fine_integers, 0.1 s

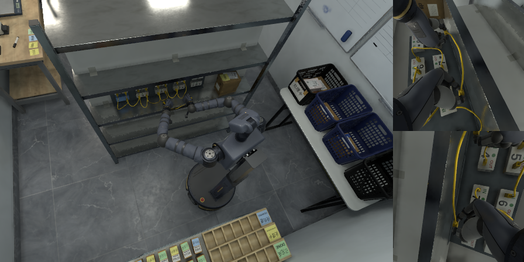R 666 -92 46, 28 -77 -57, 94 34 0, 3, tips 15 33 124, 17 58 126, 6 44 71, -10 40 63, -21 39 57. L 737 131 51, 81 7 -58, -9 100 -1, 2, tips 15 -34 125, 16 -59 126, 7 -45 63, -10 -43 55, -22 -42 51. Base. Camera -157 717 1674, 29 -36 -89, -59 -80 14
66645,-9164,4595,12989,18530,-6793,307,1495,3281,12443,1667,5799,12593,647,4377,7076,-977,4003,6267,-2090,3933,5659,73712,13123,5099,-1026,21827,460,243,1455,-3446,12485,1562,-5883,12612,672,-4496,6309,-998,-4327,5547,-2179,-4205,5077,0,0,0

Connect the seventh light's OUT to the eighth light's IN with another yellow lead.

66685,-9091,4829,12745,18678,-6661,0,1595,4581,12043,1767,4499,12093,647,4377,6776,-980,4004,6030,-2048,4010,5512,73740,13152,5032,-1027,21829,460,0,1659,-5165,11927,1846,-4209,12021,668,-4501,6305,-1011,-4357,5526,-2111,-4124,5135,-3,0,-1
